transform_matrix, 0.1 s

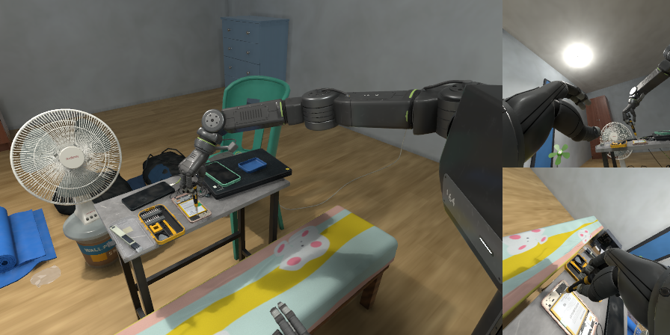R 671 -297 100, 4 2 -100, 58 81 4, 5, tips 12 31 104, 20 48 105, 4 49 105, -8 36 46, -19 35 42. L 399 82 109, 53 -82 -19, -42 -7 -90, 41, tips 12 -13 105, 20 -66 106, 5 -66 105, -8 -34 55, -18 -33 50. Camera 416 414 602, 11 -86 -50, -99 -12 0
right matrix: -0.810 0.585 0.037 0.671 0.586 0.810 0.018 -0.297 -0.020 0.036 -0.999 0.100; gripper: 0.005; thumb: 0.012 0.031 0.104; index: 0.020 0.048 0.105; middle: 0.004 0.049 0.105; ring: -0.008 0.036 0.046; little: -0.019 0.035 0.042
left matrix: -0.731 -0.424 0.534 0.399 -0.562 -0.070 -0.824 0.082 0.387 -0.903 -0.187 0.109; gripper: 0.041; thumb: 0.012 -0.013 0.105; index: 0.020 -0.066 0.106; middle: 0.005 -0.066 0.105; ring: -0.008 -0.034 0.055; little: -0.018 -0.033 0.050

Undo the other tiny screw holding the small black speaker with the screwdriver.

right matrix: -0.666 0.745 0.044 0.671 0.746 0.666 0.008 -0.297 -0.023 0.038 -0.999 0.107; gripper: 0.000; thumb: 0.014 0.048 0.097; index: 0.018 0.039 0.101; middle: 0.004 0.041 0.101; ring: -0.008 0.035 0.047; little: -0.018 0.035 0.042
left matrix: -0.732 -0.423 0.534 0.399 -0.562 -0.069 -0.824 0.082 0.386 -0.904 -0.187 0.110; little: -0.018 -0.033 0.049
